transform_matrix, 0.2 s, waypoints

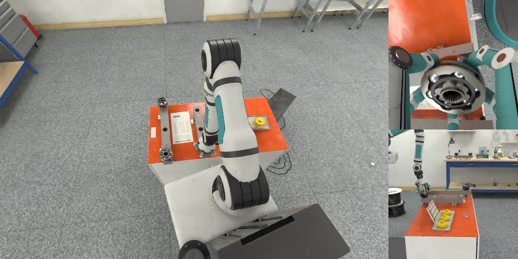R 398 -59 118, 20 -3 -98, -14 99 -6, 75, tips 0 -45 146, 43 -14 146, 26 39 147, -27 36 147, -44 -13 147. Base. Camera 6 163 1062, 49 -18 -85, -35 -94 0
matrix: -0.970 -0.136 0.200 0.398 -0.145 0.989 -0.032 -0.059 -0.194 -0.060 -0.979 0.118; gripper: 0.075; thumb: 0.000 -0.045 0.146; index: 0.043 -0.014 0.146; middle: 0.026 0.039 0.147; ring: -0.027 0.036 0.147; little: -0.044 -0.013 0.147
base: 0.000 0.000 0.000

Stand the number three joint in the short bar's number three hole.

matrix: -0.970 -0.135 0.200 0.396 -0.144 0.989 -0.031 -0.058 -0.194 -0.059 -0.979 0.118; gripper: 0.076; index: 0.044 -0.014 0.147; middle: 0.027 0.038 0.146; ring: -0.027 0.037 0.146; little: -0.043 -0.013 0.147
